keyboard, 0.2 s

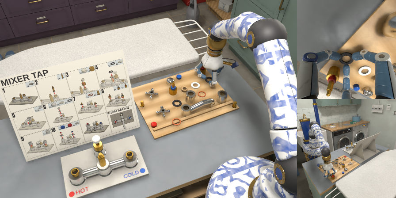R 245 840 886, 0 100 0, -82 0 -57, 32, tips 0 -25 132, 21 12 132, -20 11 132. Base. Camera 853, -2 73 68, 100 3 0

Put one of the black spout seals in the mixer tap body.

> d1 r8 x15 thumb 0 1 -1 index -2 -1 -1 middle 2 -1 -1
